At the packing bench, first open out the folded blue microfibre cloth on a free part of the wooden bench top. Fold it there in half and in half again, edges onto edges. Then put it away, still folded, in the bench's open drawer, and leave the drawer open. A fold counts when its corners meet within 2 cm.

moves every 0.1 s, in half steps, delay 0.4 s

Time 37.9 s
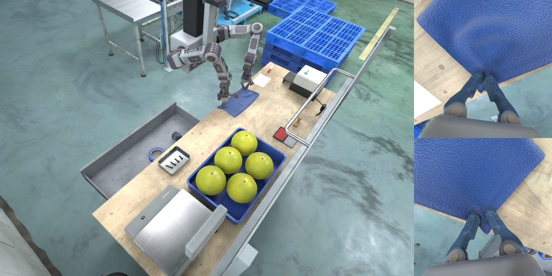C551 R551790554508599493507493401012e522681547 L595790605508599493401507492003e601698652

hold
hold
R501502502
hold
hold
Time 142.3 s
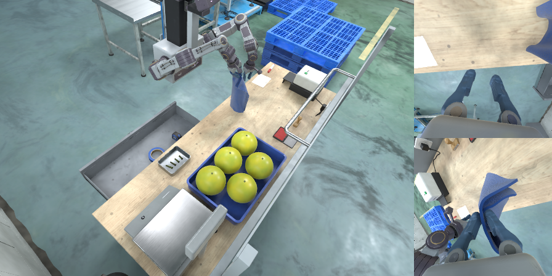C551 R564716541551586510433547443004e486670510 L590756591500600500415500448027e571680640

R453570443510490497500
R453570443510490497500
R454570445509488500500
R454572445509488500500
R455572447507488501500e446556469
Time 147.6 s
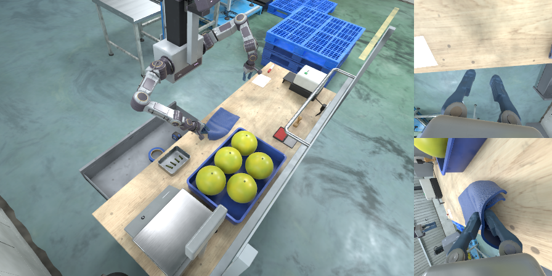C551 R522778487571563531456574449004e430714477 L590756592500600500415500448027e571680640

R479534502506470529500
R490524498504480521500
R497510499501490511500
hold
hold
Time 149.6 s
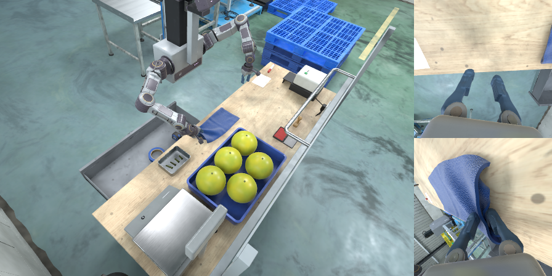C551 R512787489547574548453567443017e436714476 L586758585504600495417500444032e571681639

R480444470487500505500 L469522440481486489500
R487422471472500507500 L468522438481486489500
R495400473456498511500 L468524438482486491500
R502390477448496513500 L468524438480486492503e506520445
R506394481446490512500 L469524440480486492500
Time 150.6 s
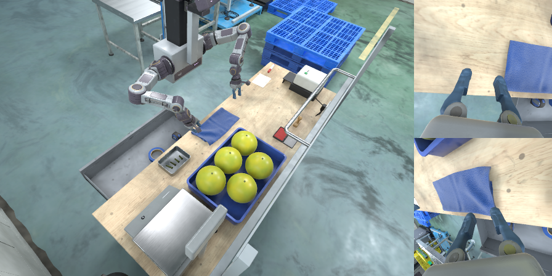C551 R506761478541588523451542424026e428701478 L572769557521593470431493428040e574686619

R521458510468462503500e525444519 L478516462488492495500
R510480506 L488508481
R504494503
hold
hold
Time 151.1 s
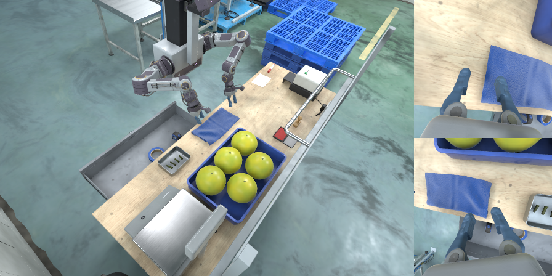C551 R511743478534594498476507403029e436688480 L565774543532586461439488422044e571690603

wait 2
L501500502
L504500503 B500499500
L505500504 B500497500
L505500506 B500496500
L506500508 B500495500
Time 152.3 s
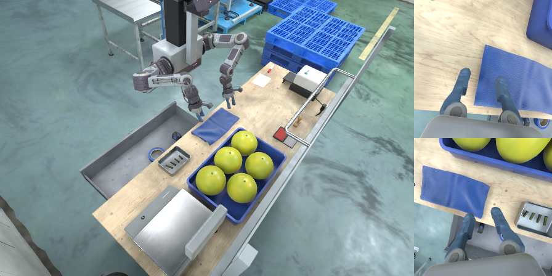C551 R511740477534594495484500401029e437684480 L564775541533585459440486421044e570691600

L517498520 B500489500
L519500524 B500488500
L520502526 B500487500
L520500526 B500486500
L523500527 B499485500
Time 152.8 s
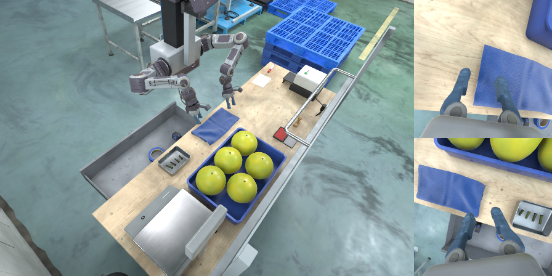C551 R508740473534594495484500401029e434684476 L564775541533585459440486421044e569690601

L524500528 B499485500
L524500528 B500485500
L524500530 B500484500
L526500529e509508549 B500483500
L523500531 B500483500
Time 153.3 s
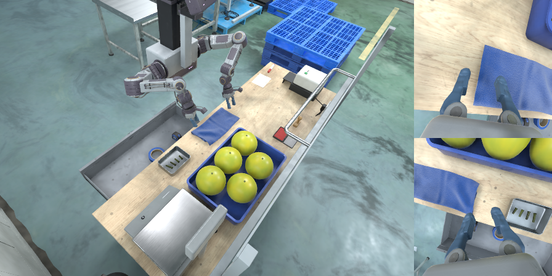C551 R504740468534594495484501401029e429684471 L564775541533585459440486421044e566690603

L525500532 B500484500
L527500531 B500484500
L525500532 B500483500
L524500530 B500483500
L524500530 B500484500
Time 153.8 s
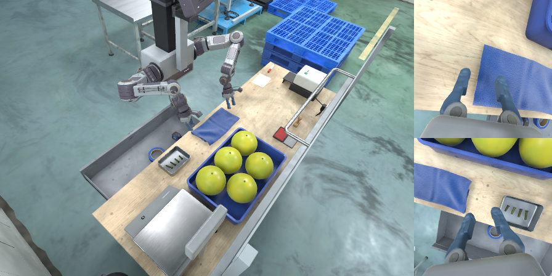C551 R497740460534594495484501401029e423684464 L564775541533585459440486421044e562692606

L527500531499500498500 B500484500
L524500530 B500485500
L523500527 B500485499
L524500528500498500500 B500486499
L522500525 B500486500
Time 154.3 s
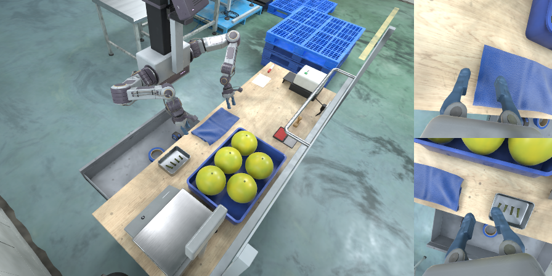C551 R492740453534594495484501401029e417684457 L564775541533585460440486421044e557693609

L519500524 B500487500
L518500522 B500488500
L518500522 B500489500
L517500520 B500490500
L514500518 B500491500
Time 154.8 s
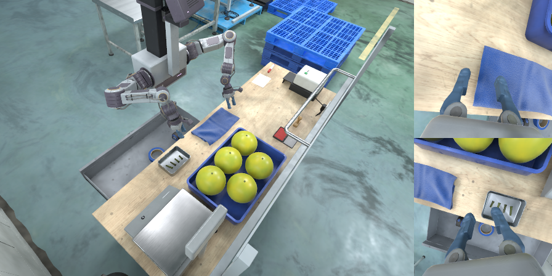C551 R486740447534594495484501401029e412684450 L564775541534585459440486421044e551695612

L513500516 B500492500
L512500514 B500493500
L510500511 B500494500
L507500510 B500495500
L506500508 B500497500
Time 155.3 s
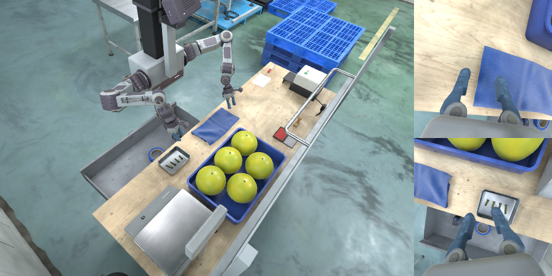C551 R483740443534594495484501401029e409684446 L564775541534585459440486421044e546696613

B500498500
hold
hold
hold
hold
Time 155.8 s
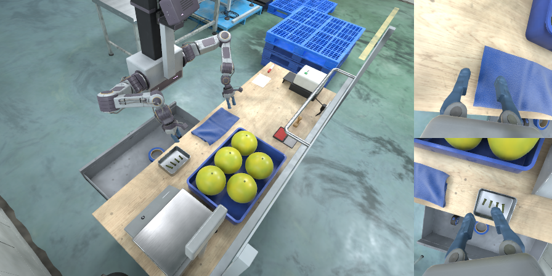C551 R481740441534594495484500401029e407684443 L564775541534585459440486421044e543697614

L499500498 B500501500
L497500495 B500502500
L494500492 B500504500
L492500488 B500507500
L488500486 B500509500
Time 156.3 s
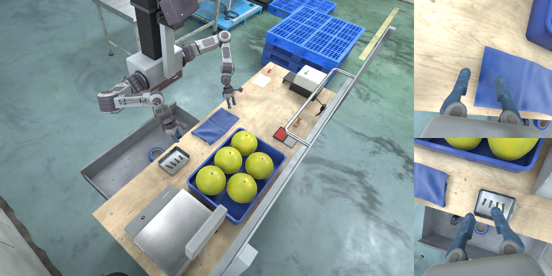C551 R481740440534594495484500401029e407684443 L564775541534585459440486421044e543697614

L487500484 B500510500
L483500480 B500511500
L482500478 B500512500
L481500476 B500513500
L478500475 B500515500
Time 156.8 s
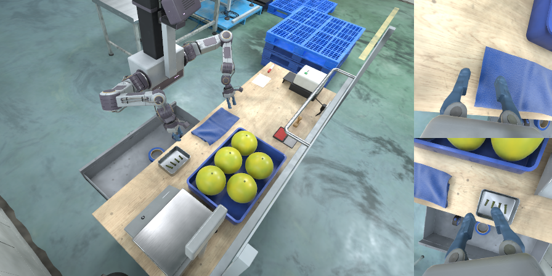C551 R483740443534594495484500401029e408684445 L565775542534585460440486421044e545696614

L476500472 B500516500
L476500472 B500516500
L476500472 B500515500
L476500472 B500515501
L476498472 B500515501
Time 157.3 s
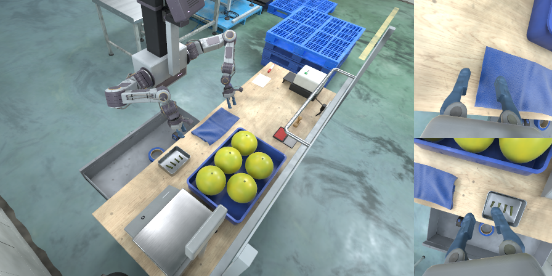C551 R488740449534594495484500401029e413684451 L565775542534585460440486421044e551694612

L479500473 B500515500
L479500472 B500515500
L480500474 B500514500
L482498478 B500512500
L483500480 B500510500
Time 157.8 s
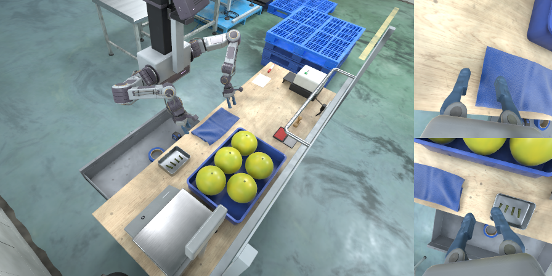C551 R493740456534594495484500401029e418684457 L565775542534585459440486421044e557692610

L485500483 B500509500
L488500486 B500507500
L490500489 B500505500
B500504500
L495500496
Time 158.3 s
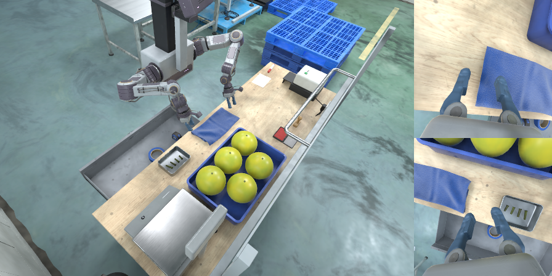C551 R498740461534594495484500401029e423684463 L565775542534585459440486421044e562691607

hold
hold
hold
hold
R511516503497488504500 L506502495506518499500
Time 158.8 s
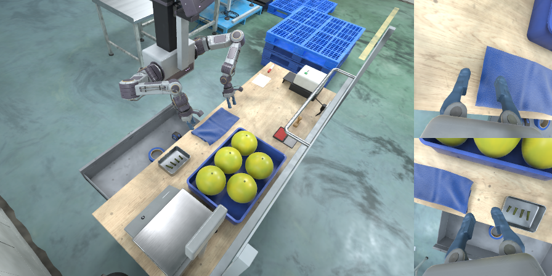C551 R499740463534594495484500401029e424684465 L565775542534585459440486421044e563690606

R521532505497476508500 L511504490514536497497
R529544508497466511500 L516504487519550497500
R530546507495464512500 L516504487520554499495
R529546508495464512500 L516506487521554498500
R529546508495464512500 L517506489521556496500
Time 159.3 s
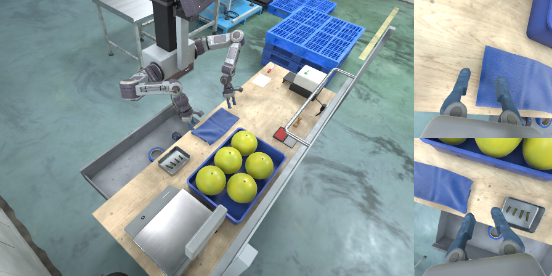C551 R500742463533594496488499401029e425684465 L565776541532586459435488425044e563690606

R529544508495464512500 L517504489521558496500
R530544507495464512500 L517504489521558498497
R530544507495462512500 L517506489523558497500
R529546508495462512500 L516506487523558497500
R529546508494462510500 L515506490523558497500
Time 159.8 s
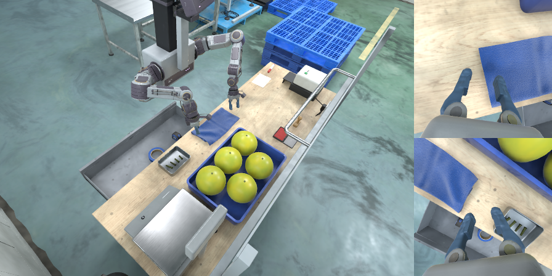C551 R507753465524597501517496402029e437684465 L569777538517592464409500457039e563689605

R529544508494464510500 L515504490523558497497e487502453
R530544505495464512500 L518506491522558495500e485504449
R530544505495464512500 L517506489521556496500
R530544507495464512500 L517506489521556496500
R529544508494464510500 L518506491521554498497
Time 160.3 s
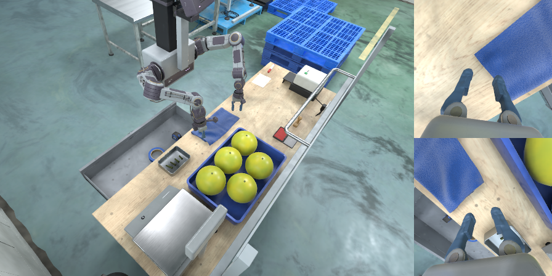C551 R514763466514599503546496411029e451685467 L572778536504597476400505503035e560687596

R529544508494464510500 L520504490521552498500
R528542506496468509500 L520504490519548497500
R520528503496478506500 L512502492513534498500
R510514502
hold
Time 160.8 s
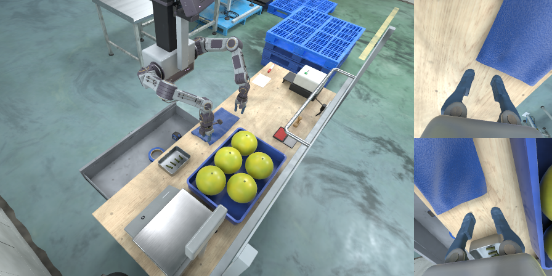C551 R520773468504600501569498428029e466689473 L576780534499600493412503547030e556688583

hold
hold
R515516503500500500503 L494512483
R529532508500500500505 L487524466499500498504
R531544509 L485534463
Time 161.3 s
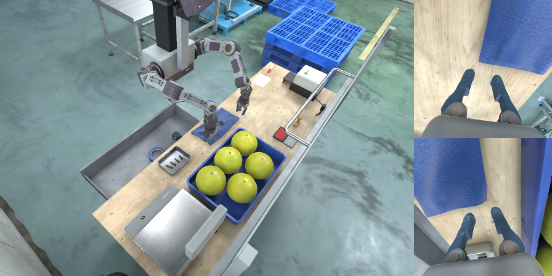C551 R523778468500600500578500438029e474693477 L578780532499600500422499563030e552690576

R524544508 L488536472
R513544504 L493540486500500500500
R505542502 L496540493
R503528501 L499528498
hold
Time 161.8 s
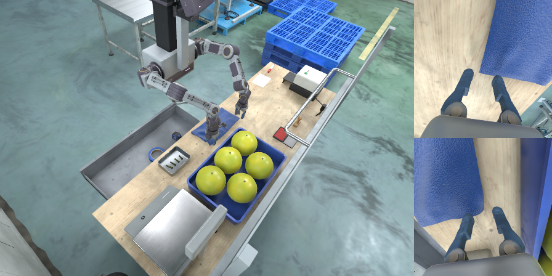C551 R527783469500600500578500438034e478697480 L577783528500600500422500563034e550694572

R500504500
R498504501500500500491 L498504501500500500491
hold
R498504501 L498506501
hold
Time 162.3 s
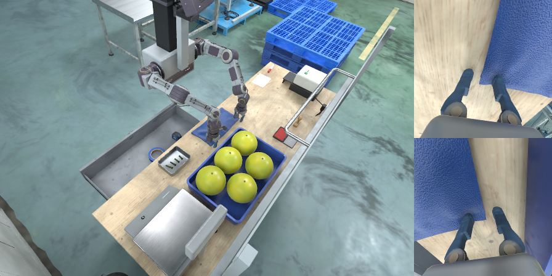C551 R529790470500600500578500437034e481702481 L576790526500600500422500563034e550699569

hold
hold
R498504501500500500492 L500506500499500498491
L498506501
R496504502500500500490e494504492 L496506502499500498484
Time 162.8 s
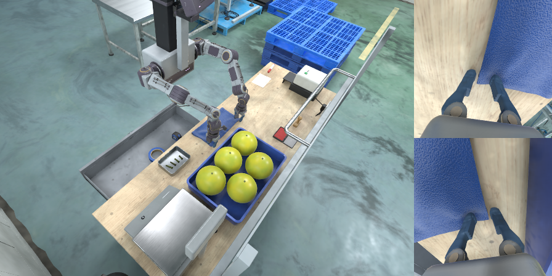C551 R529790470500600500578500437025e481703481 L576790526499600500422499563026e550699569

R496502505500500500491e494504492 L496506505
R494502505500500500493 L494506505500500500494
R492502506 L492504506500500500495
R492502506 L492504506
hold
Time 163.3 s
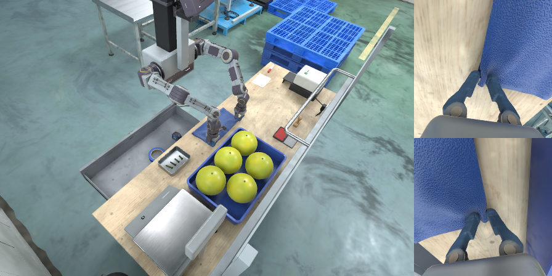C551 R529791470500600501578500437009e480703481 L575790526500600500422500563010e550699569

R495502503 L494506505
R496502502
L497504504500500500490
hold
hold
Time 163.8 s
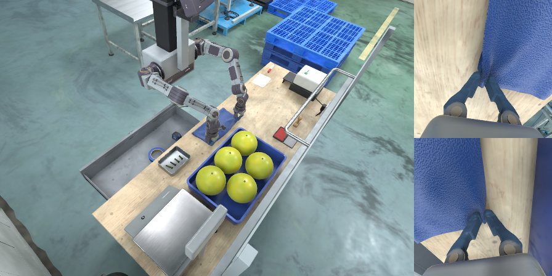C551 R528791471500600500578500437004e479703480 L574790527500600500422500563004e550698570

hold
R496480505 L490484507
R492458506 L486462512
R492438506 L486440512
R494426505 L490424507
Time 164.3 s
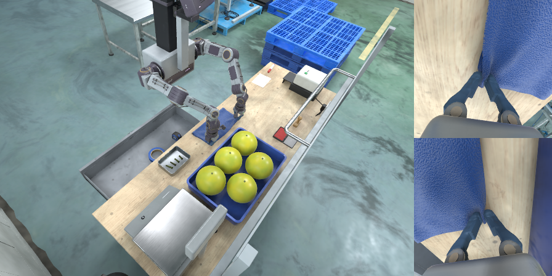C551 R527791471500600500578500437004e479703480 L574790527500600500422500563004e550698570

R498410505497500499500 L493408504500500500500e491438527
R498396505496500497500 L494394501499500498500
R501380502495500494500e467430506 L497380499495500496500
R501368502494500492500e464430509 L499370498494500492500
R501366502493500490500 L499366498493500490500
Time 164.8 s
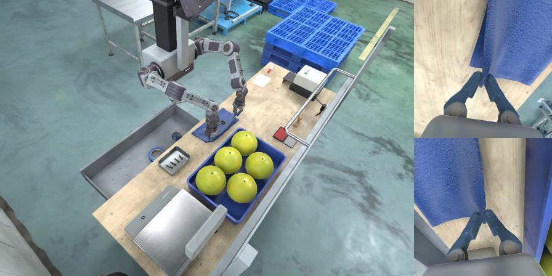C551 R526779472500600500578500437004e476695479 L572779529501600499422501563003e550689574

R503368501493500490500 L500368500493500490500
R504378498494500492500 L504376498494498492500
R506386495494500492500 L506384495494500492500
R513392491494500492500 L511392490494500492500
R518396486494500492500 L516396487494500492500
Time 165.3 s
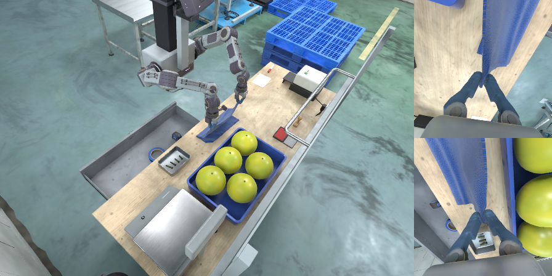C551 R526751473507600495578492438004e469679480 L571751529507600494423509563003e545673582

R523400484494500492500 L522400482494500492500
R526404480492500493500 L527404477494500492500
R530408476491500491500 L530408476493500490500
R532416475493500490500 L530416476494500492500
R522442482495500494500 L522444482496500493500
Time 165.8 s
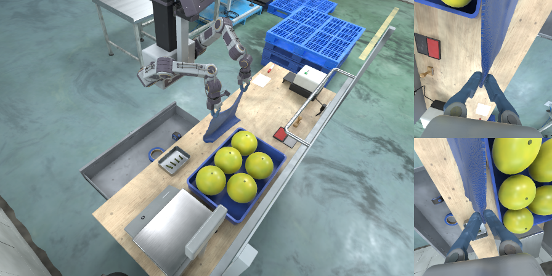C551 R528725471513599490577483438004e465667488 L573725527513599489423517562003e536662586

L511474490
R504494498
hold
hold
hold
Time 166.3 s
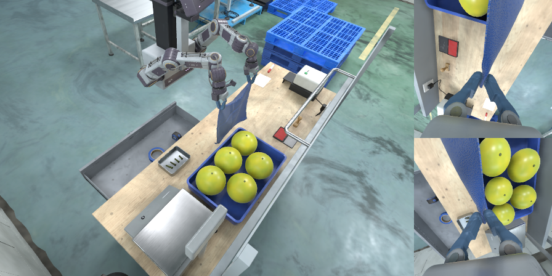C551 R534708466519597485576476439004e471665500 L579708522518597485424524561003e529661580

hold
hold
hold
hold
hold
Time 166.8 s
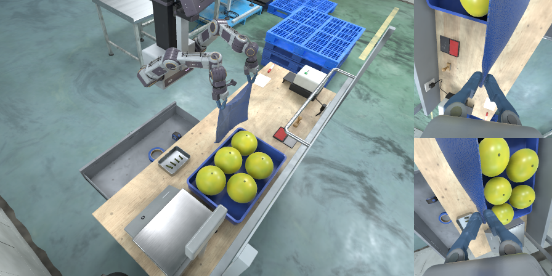C551 R534707467519597485576476439004e472665501 L579707522519597485425524561003e529661580

hold
hold
hold
hold
hold
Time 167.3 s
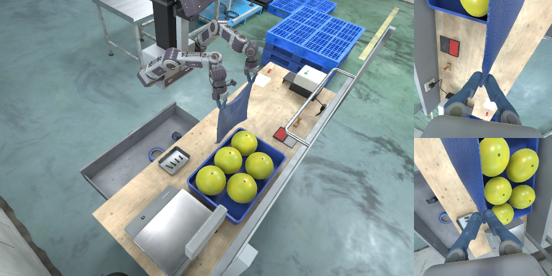C551 R534707466519597485576476439004e472665501 L579707522519597485424524561003e529661580

hold
hold
hold
hold
hold
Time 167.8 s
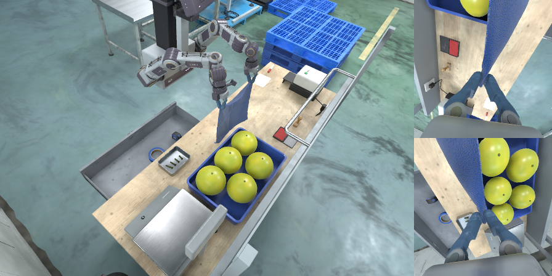C551 R534707466519597485576476439004e472665501 L579707522519597485424524561003e529661580

hold
hold
hold
hold
hold
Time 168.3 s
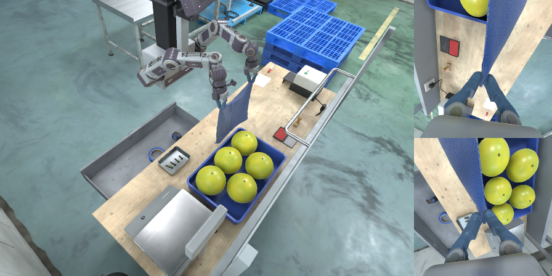C551 R534707466519597485576476439004e472665501 L579707522519597485424524561003e529661580

hold
hold
hold
hold
hold
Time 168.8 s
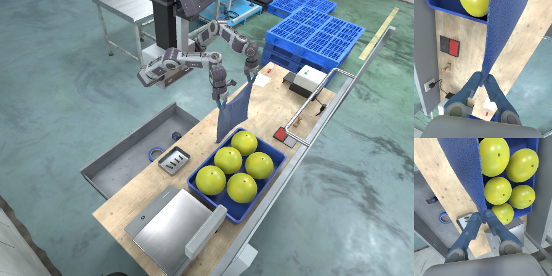C551 R534707466519597485576476439004e472665501 L579707522519597485424524561003e529661580

hold
hold
hold
hold
hold
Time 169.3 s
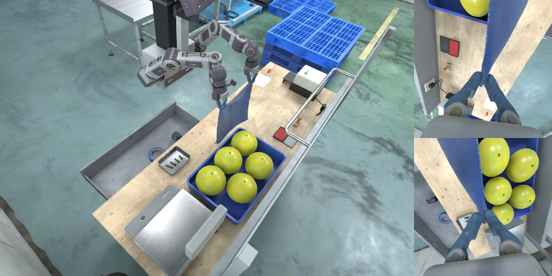C551 R534707466519597485576476439004e472665501 L579708522519597485424524561003e529661580

hold
hold
hold
hold
hold
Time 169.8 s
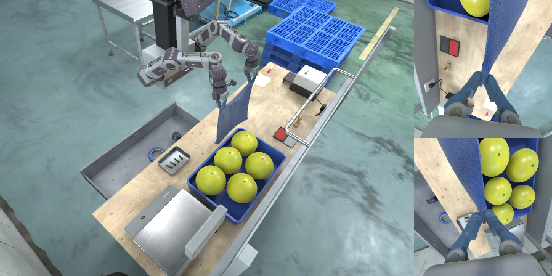C551 R534707466519597485576476439004e472665501 L579707522519597485424524561003e529661580

hold
hold
hold
hold
hold
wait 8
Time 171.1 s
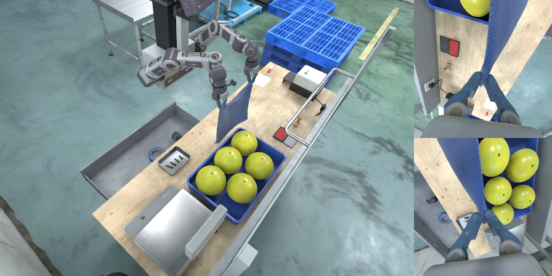C551 R534707466519597485576476439004e472665501 L579708522519597485424524561003e529661580

hold
hold
hold
hold
hold
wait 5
